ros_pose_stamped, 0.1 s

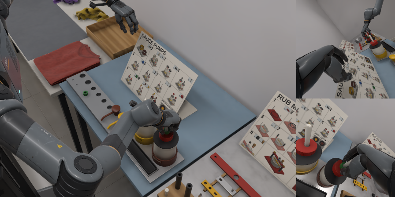R 588 -186 1066, 1 0 -100, 97 25 1, 17, tips 17 28 124, 25 63 125, 6 61 124, -14 43 56. L 599 313 1201, 18 -33 -93, -46 80 -37, 40, tips 16 -18 124, 26 -75 125, 6 -75 125, -13 -40 67. Base. Camera 293 -784 1967, 23 63 -74, 94 -35 0
right_pose: {position: {x: 0.5878, y: -0.1857, z: 1.0659}, orientation: {x: 0.611, y: 0.792, z: 0.004, w: 0.003}}
right_gripper: {position: 0.0172}
right_thumb: {thumb_x: 0.0170, thumb_y: 0.0282, thumb_z: 0.1236}
right_index: {index_x: 0.0250, index_y: 0.0631, index_z: 0.1247}
right_middle: {middle_x: 0.0056, middle_y: 0.0607, middle_z: 0.1243}
right_ring: {ring_x: -0.0135, ring_y: 0.0425, ring_z: 0.0563}
left_pose: {position: {x: 0.5988, y: 0.3128, z: 1.2011}, orientation: {x: -0.252, y: 0.949, z: -0.184, w: 0.046}}
left_gripper: {position: 0.0401}
left_thumb: {thumb_x: 0.0164, thumb_y: -0.0185, thumb_z: 0.1236}
left_index: {index_x: 0.0261, index_y: -0.0750, index_z: 0.1247}
left_middle: {middle_x: 0.0056, middle_y: -0.0751, middle_z: 0.1249}
left_ring: {ring_x: -0.0131, ring_y: -0.0403, ring_z: 0.0665}
base: {forward: 0.0000, left: 0.0000, turn_left: 0.000}

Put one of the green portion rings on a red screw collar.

right_pose: {position: {x: 0.5880, y: -0.1856, z: 1.0617}, orientation: {x: 0.611, y: 0.792, z: 0.004, w: 0.003}}
right_gripper: {position: 0.0022}
right_thumb: {thumb_x: 0.0187, thumb_y: 0.0390, thumb_z: 0.1206}
right_index: {index_x: 0.0240, index_y: 0.0561, index_z: 0.1227}
right_middle: {middle_x: 0.0056, middle_y: 0.0572, middle_z: 0.1230}
right_ring: {ring_x: -0.0134, ring_y: 0.0422, ring_z: 0.0566}
left_pose: {position: {x: 0.5987, y: 0.3129, z: 1.2011}, orientation: {x: -0.252, y: 0.949, z: -0.185, w: 0.046}}
left_gripper: {position: 0.0404}
left_thumb: {thumb_x: 0.0165, thumb_y: -0.0181, thumb_z: 0.1237}
left_index: {index_x: 0.0261, index_y: -0.0748, index_z: 0.1252}
left_middle: {middle_x: 0.0056, middle_y: -0.0752, middle_z: 0.1250}
left_ring: {ring_x: -0.0132, ring_y: -0.0403, ring_z: 0.0666}
base: {forward: 0.0001, left: 0.0000, turn_left: 0.000}
